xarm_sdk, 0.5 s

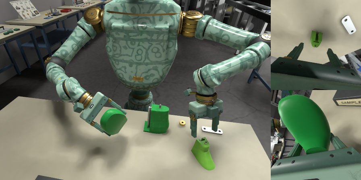R 506 -34 149, 15 84 -52, 62 -49 -61, 85. L 467 299 119, 27 14 -95, -44 90 1, 81. Base. Camera 913 101 597, -81 -12 -58, -15 99 0
right.set_servo_cartesian([506.0, -33.8, 149.5, -130.7, -36.7, 16.8])
right.set_gripper_position(659)
left.set_servo_cartesian([467.5, 298.8, 118.9, 179.6, 17.7, -153.9])
left.set_gripper_position(629)
base.move(0.0, 0.0, 0.0)

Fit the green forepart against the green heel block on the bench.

right.set_servo_cartesian([487.6, -27.4, 174.5, -131.3, -7.7, -3.0])
right.set_gripper_position(580)
left.set_servo_cartesian([467.1, 298.7, 119.1, 179.7, 17.8, -153.9])
